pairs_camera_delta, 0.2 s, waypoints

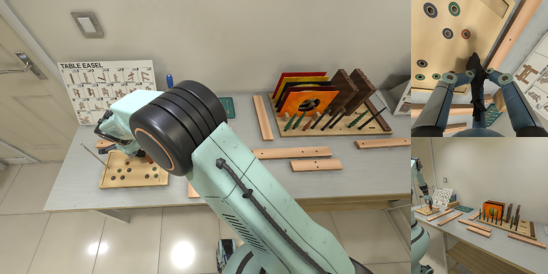R -292 46 744, -11 29 95, 2 -95 30, 0, tips 0 -9 145, 6 1 145, -5 2 146. Base. Camera 742, 0 -55 -84

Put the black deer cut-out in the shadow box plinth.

position x=+0 y=+1 z=+2 grip=+2 thumb thumb_x=+0 thumb_y=+10 thumb_z=-6 index index_x=-15 index_y=-7 index_z=-10 middle middle_x=+17 middle_y=-9 middle_z=-12 | base forward=+0 left=+0 turn_left=+0.0
